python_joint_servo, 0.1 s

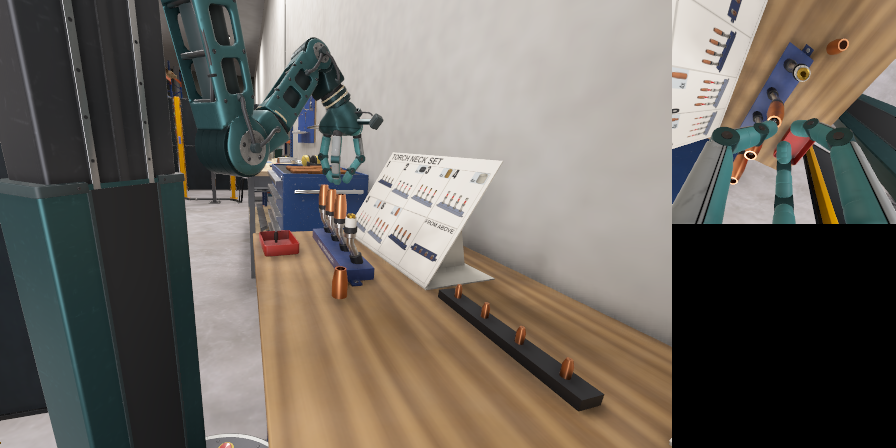R joints -78 6 132 -24 -103 -154, 188 311 211, 0 0 -100, -77 -64 0, 20, tips 0 -18 152, 16 9 153, -16 9 152. Torso joints 813. Base. Camera 415 -341 283, -32 91 -26, 94 34 4
arm.servo_j([-1.367, 0.097, 2.307, -0.418, -1.800, -2.693])
arm.gripper.move(0.020)
arm.move_thumb(0.000, -0.018, 0.152)
arm.move_index(0.016, 0.009, 0.153)
arm.move_middle(-0.016, 0.009, 0.152)
torso.move(0.813)
base.move(0.000, 0.000, 0.000)

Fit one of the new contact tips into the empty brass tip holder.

arm.servo_j([-1.170, 0.093, 2.299, -0.342, -1.758, -2.769])
arm.move_thumb(0.000, -0.018, 0.153)
arm.move_middle(-0.016, 0.009, 0.153)
